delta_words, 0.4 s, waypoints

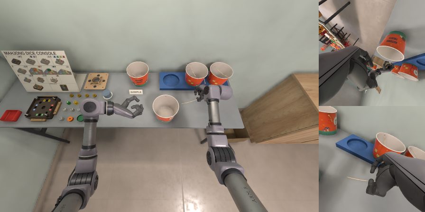R 254 699 441, -26 96 -6, -3 5 100, 7, tips 15 30 108, 22 62 110, 5 43 74, -11 40 66, -27 37 59. L -91 522 299, 75 3 67, -51 -61 60, 7, tips 15 -31 108, 22 -62 109, 5 -44 74, -11 -40 66, -27 -37 60. Base. Head 0 62. Camera 1596, 0 88 47, 100 0 0

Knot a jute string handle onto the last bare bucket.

R left 39 down 54 away 11 tipnear 1 cw 10 tipright 9 close 1t500501500i500498500m500501500r500500501l500501500 L right 0 close 1t500500500i499501500m500500500r500500499l500499500 B500501500
